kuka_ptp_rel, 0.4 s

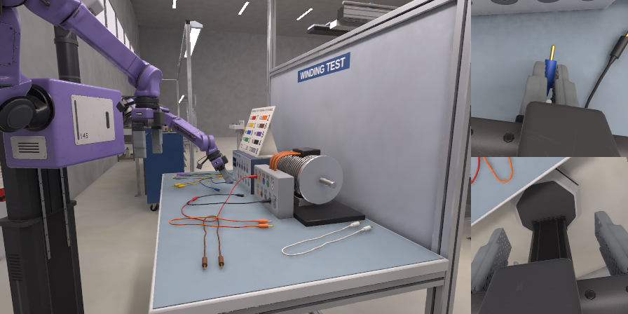R joints 151 25 50 126 -25 -71 88, 350 -77 259, 0 0 -100, 0 -100 0, 94. L joints 133 87 21 113 -110 -50 63, 493 441 56, 49 7 -87, 15 -99 0, 11. Torso joints 769. Base. Camera 708 -796 351, -14 98 -14, 99 14 -1

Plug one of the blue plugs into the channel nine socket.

R: PTP_REL {A1 0.02, A2 -0.07, A3 0.06, A4 0.00, A5 0.04, A6 0.00, A7 0.05}
L: PTP_REL {A1 -5.79, A2 -12.26, A3 2.30, A4 -5.02, A5 1.02, A6 0.99, A7 16.79}
L: GRIP(0.0)
